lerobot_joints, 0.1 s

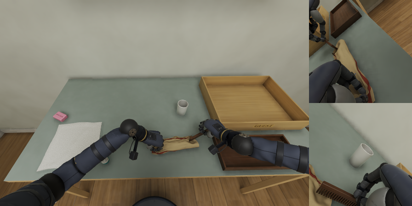R joints 43 71 -85 119 -4 -32 79, 463 -248 66, 24 9 -97, 91 33 26, 0, tips 13 47 120, 21 53 122, 7 56 124, -10 43 56, -22 42 51. L joints 22 22 -49 102 -127 69 142, 392 -5 17, 0 0 -100, -6 100 0, 0, tips 16 -41 122, 17 -55 124, 6 -45 63, -11 -43 56, -22 -41 51. Torso joints 805. Base. Head 0 49. Camera 128 0 674, 66 0 -75, 0 -100 0
{"right_j1.pos": 43.0, "right_j2.pos": 70.8, "right_j3.pos": -85.3, "right_j4.pos": 118.8, "right_j5.pos": -4.2, "right_j6.pos": -32.2, "right_j7.pos": 78.8, "right_grip.pos": 0, "right_thumb_x.pos": 12.9, "right_thumb_y.pos": 47.0, "right_thumb_z.pos": 119.9, "right_index_x.pos": 20.8, "right_index_y.pos": 52.9, "right_index_z.pos": 122.3, "right_middle_x.pos": 7.5, "right_middle_y.pos": 56.5, "right_middle_z.pos": 123.9, "right_ring_x.pos": -9.8, "right_ring_y.pos": 43.3, "right_ring_z.pos": 56.0, "right_little_x.pos": -21.5, "right_little_y.pos": 41.9, "right_little_z.pos": 51.0, "left_j1.pos": 21.9, "left_j2.pos": 21.9, "left_j3.pos": -49.5, "left_j4.pos": 101.8, "left_j5.pos": -126.9, "left_j6.pos": 69.1, "left_j7.pos": 141.9, "left_grip.pos": 0, "left_thumb_x.pos": 15.7, "left_thumb_y.pos": -41.1, "left_thumb_z.pos": 122.1, "left_index_x.pos": 16.5, "left_index_y.pos": -54.8, "left_index_z.pos": 124.4, "left_middle_x.pos": 6.5, "left_middle_y.pos": -45.4, "left_middle_z.pos": 63.0, "left_ring_x.pos": -10.5, "left_ring_y.pos": -43.0, "left_ring_z.pos": 56.0, "left_little_x.pos": -22.3, "left_little_y.pos": -41.3, "left_little_z.pos": 51.2, "t1.pos": 805.0, "forward.pos": 0.0, "left.pos": 0.0, "turn_left.pos": 0.0, "pan.pos": 0.0, "tilt.pos": 48.7}

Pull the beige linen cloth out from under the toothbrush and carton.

{"right_j1.pos": 43.0, "right_j2.pos": 70.8, "right_j3.pos": -85.2, "right_j4.pos": 118.8, "right_j5.pos": -4.3, "right_j6.pos": -32.2, "right_j7.pos": 78.8, "right_grip.pos": 0, "right_thumb_x.pos": 20.4, "right_thumb_y.pos": 70.9, "right_thumb_z.pos": 105.6, "right_index_x.pos": 20.5, "right_index_y.pos": 42.7, "right_index_z.pos": 117.9, "right_middle_x.pos": 5.3, "right_middle_y.pos": 42.7, "right_middle_z.pos": 116.3, "right_ring_x.pos": -10.0, "right_ring_y.pos": 43.0, "right_ring_z.pos": 56.1, "right_little_x.pos": -21.1, "right_little_y.pos": 41.9, "right_little_z.pos": 51.0, "left_j1.pos": 21.9, "left_j2.pos": 21.8, "left_j3.pos": -49.5, "left_j4.pos": 101.8, "left_j5.pos": -126.9, "left_j6.pos": 69.1, "left_j7.pos": 141.9, "left_grip.pos": 0, "left_thumb_x.pos": 16.5, "left_thumb_y.pos": -48.8, "left_thumb_z.pos": 119.2, "left_index_x.pos": 18.3, "left_index_y.pos": -44.3, "left_index_z.pos": 120.4, "left_middle_x.pos": 6.5, "left_middle_y.pos": -45.4, "left_middle_z.pos": 62.8, "left_ring_x.pos": -10.8, "left_ring_y.pos": -43.1, "left_ring_z.pos": 55.6, "left_little_x.pos": -21.9, "left_little_y.pos": -41.3, "left_little_z.pos": 51.2, "t1.pos": 805.0, "forward.pos": 0.0, "left.pos": 0.0, "turn_left.pos": 0.0, "pan.pos": 0.0, "tilt.pos": 48.7}
